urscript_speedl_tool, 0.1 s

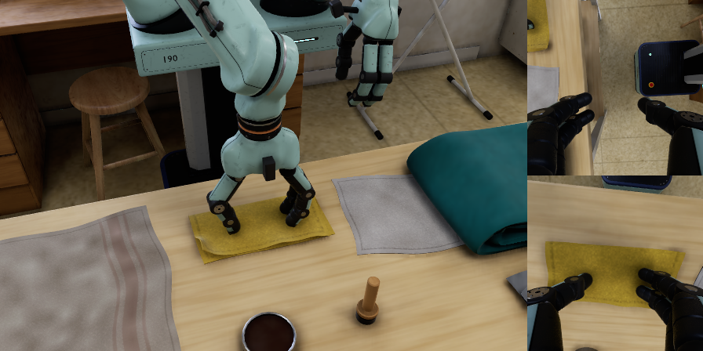R -6 608 574, 1 100 0, 96 -1 29, 71, tips 0 -48 176, 15 46 178, -15 46 178. L 166 528 845, -18 98 -5, -27 0 96, 71, tips 0 48 177, 15 -46 178, -15 -46 178. Camera 630, 0 67 74, 100 0 0

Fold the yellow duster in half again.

speedl(in_tool([0.010, 0.001, 0.011, -0.01, 0.00, 0.35]), a=5) # right
rq_move(135) # right
set_thumb([0.000, 0.000, 0.000]) # right
set_index([0.000, 0.000, 0.000]) # right
set_middle([0.000, 0.000, 0.000]) # right
speedl(in_tool([0.000, 0.000, 0.000, 0.00, 0.00, 0.00]), a=5) # left
rq_move(134) # left
set_thumb([0.000, 0.000, 0.000]) # left
set_index([0.000, 0.000, 0.000]) # left
set_middle([0.000, 0.000, 0.000]) # left
